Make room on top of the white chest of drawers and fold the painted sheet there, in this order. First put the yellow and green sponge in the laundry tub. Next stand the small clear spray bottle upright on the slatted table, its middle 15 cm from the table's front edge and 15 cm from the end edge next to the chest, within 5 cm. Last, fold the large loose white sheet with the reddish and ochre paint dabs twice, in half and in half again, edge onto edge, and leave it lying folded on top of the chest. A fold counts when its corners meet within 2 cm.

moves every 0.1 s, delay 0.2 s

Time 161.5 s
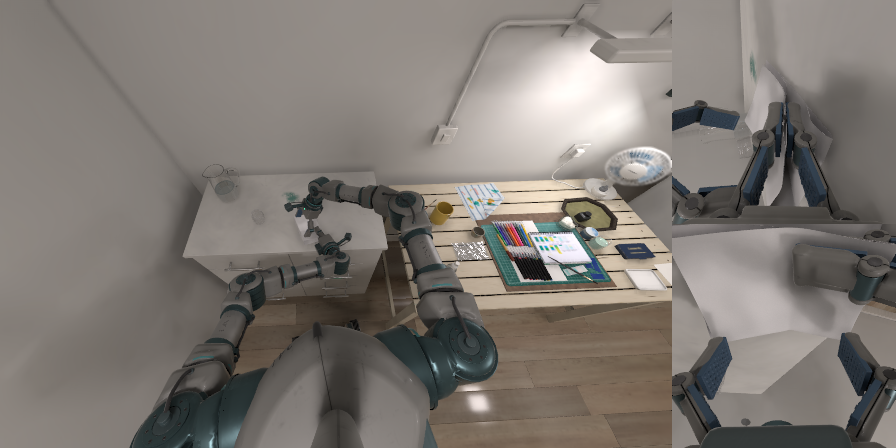C558 R466701370461590480541498409092e551627339 L481710373456536583517593468002e437665293 E485558

R497497497
hold
hold
hold
hold
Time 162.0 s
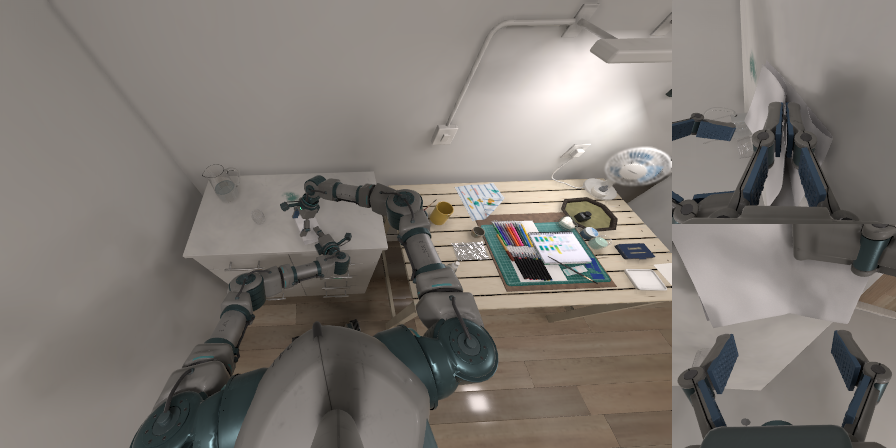C558 R463699369461590480541498409086e549626339 L481710373456536583517593468002e437665293 E485558

R499505498
R499511498
R500514499
R500514500
R499514498
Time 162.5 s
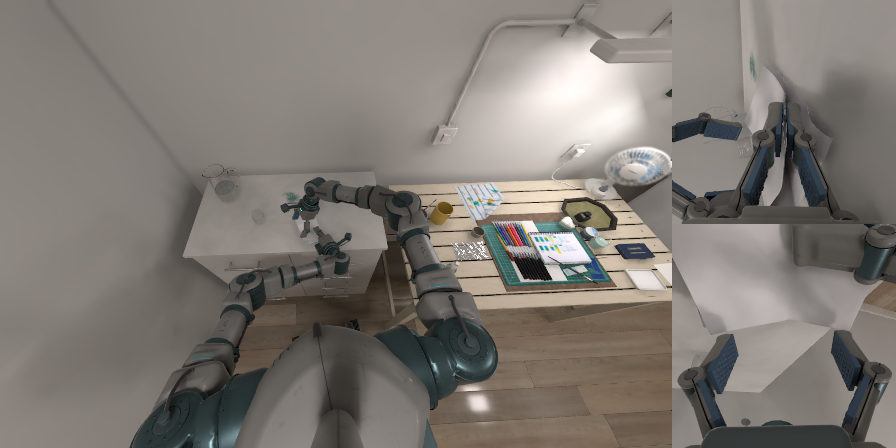C558 R463702369461590480542498409086e549627338 L481710373456536583517593468002e437665293 E485558

R499511498
R500507498
hold
R500503499
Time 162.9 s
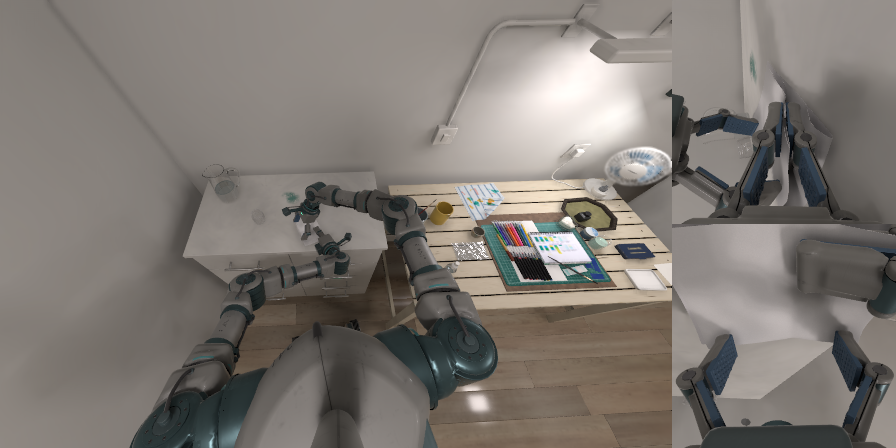C557 R463707370460590480542498409087e547631338 L481710373456536583517593469002e437665294 E485558

hold
hold
R500507498501500498500
R500512498502500497500
